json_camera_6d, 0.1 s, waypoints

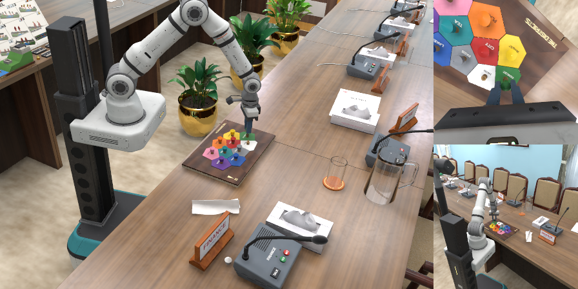R 134 -69 1856, -2 80 60, -21 -59 78, 21. Base. Camera 1105, 3 -80 -59
{"arm": {"position": [0.134, -0.069, 1.856], "rotation": [-0.978, 0.106, -0.181, -0.208, -0.586, 0.783], "gripper": 0.021}, "base": [0.000, 0.000, 0.000]}

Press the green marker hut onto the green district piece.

{"arm": {"position": [0.134, -0.064, 1.857], "rotation": [-0.976, 0.106, -0.189, -0.215, -0.584, 0.783], "gripper": 0.000}, "base": [0.000, 0.000, 0.000]}
